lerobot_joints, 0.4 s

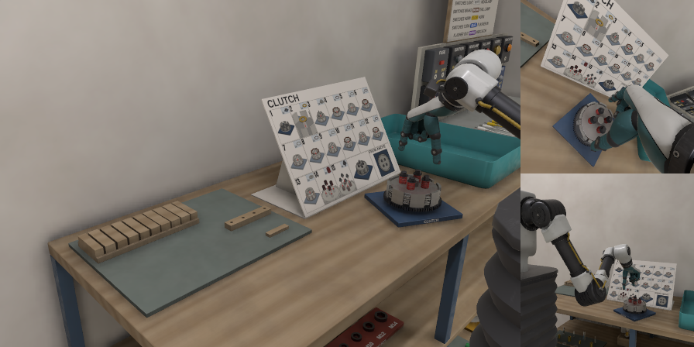R joints 10 24 112 14 -85 20, 476 -355 162, 0 0 -100, 97 -23 0, 60, tips 15 -4 125, 14 100 126, 6 43 74, -10 41 65, -21 39 60. Torso joints 439. Base. Camera -14 593 512, 68 -63 -37, -68 -73 -1
{"j1.pos": 10.2, "j2.pos": 24.0, "j3.pos": 111.7, "j4.pos": 13.8, "j5.pos": -85.2, "j6.pos": 19.8, "grip.pos": 63, "thumb_x.pos": 14.8, "thumb_y.pos": -4.0, "thumb_z.pos": 125.0, "index_x.pos": 14.4, "index_y.pos": 99.5, "index_z.pos": 125.6, "middle_x.pos": 6.2, "middle_y.pos": 43.3, "middle_z.pos": 74.5, "ring_x.pos": -9.9, "ring_y.pos": 40.5, "ring_z.pos": 65.4, "little_x.pos": -21.1, "little_y.pos": 38.6, "little_z.pos": 59.6, "t1.pos": 438.6, "forward.pos": 0.0, "left.pos": 0.0, "turn_left.pos": 0.0}

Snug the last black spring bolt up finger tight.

{"j1.pos": 9.5, "j2.pos": 24.4, "j3.pos": 126.6, "j4.pos": 14.2, "j5.pos": -99.1, "j6.pos": 23.7, "grip.pos": 73, "thumb_x.pos": 14.8, "thumb_y.pos": -12.4, "thumb_z.pos": 122.5, "index_x.pos": 15.4, "index_y.pos": 105.6, "index_z.pos": 123.5, "middle_x.pos": 6.1, "middle_y.pos": 43.3, "middle_z.pos": 74.6, "ring_x.pos": -9.9, "ring_y.pos": 40.6, "ring_z.pos": 66.0, "little_x.pos": -20.8, "little_y.pos": 38.6, "little_z.pos": 59.6, "t1.pos": 438.6, "forward.pos": 0.0, "left.pos": 0.0, "turn_left.pos": 0.0}
